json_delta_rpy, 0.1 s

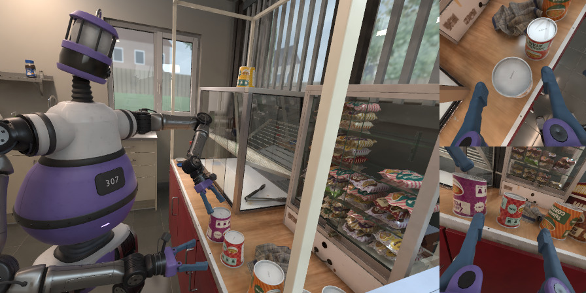R 509 62 873, 61 79 -6, 79 -61 0, 100. L 469 277 947, 65 0 -76, 0 -100 0, 100. Camera 803 -479 1427, -40 88 -25, 90 43 8

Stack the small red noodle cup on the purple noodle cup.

{"left": {"position": {"x": 6.5, "y": -5.8, "z": 7.5}, "rotation": {"roll": 0.0, "pitch": -0.5, "yaw": -3.6}}}
